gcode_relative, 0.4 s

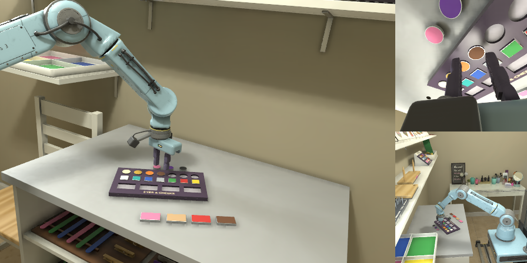R 606 -289 48, 0 0 -100, -20 -98 0, 32. Camera -145 -758 478, 86 39 -34, 45 -89 10

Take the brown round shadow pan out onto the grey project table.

G91 G1 X-4.5 Y-4.5 Z0.5
